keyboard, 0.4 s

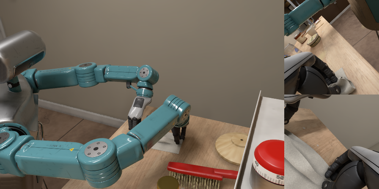R 102 627 796, 0 100 0, 34 0 94, 9, tips 16 34 123, 21 56 124, 4 61 124. L -52 626 851, -2 100 -5, 34 6 94, 8, tips 16 -35 122, 20 -56 124, 4 -61 124. Camera 642, -2 48 88, 100 5 0

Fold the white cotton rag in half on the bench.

R> r2 z3 thumb 0 -1 1 middle 0 -1 0 L> r2 z4 thumb 0 3 1 index 1 -2 2 middle 0 1 2
